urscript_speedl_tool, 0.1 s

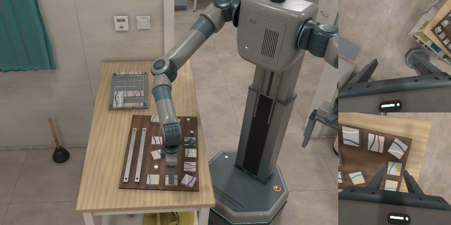R 7 1202 983, 0 100 1, -1 1 -100, 66. L 483 785 723, 0 100 0, -73 0 68, 128. Base. Camera 1262, 0 65 76, 100 0 0

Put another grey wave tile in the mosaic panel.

speedl(in_tool([-0.006, -0.012, 0.046, 0.00, 0.00, 0.00]), a=5) # right
rq_move(123) # right
speedl(in_tool([0.000, 0.000, 0.000, 0.00, 0.00, 0.00]), a=5) # left
rq_move(0) # left
set_base([0.000, 0.000, 0.00])
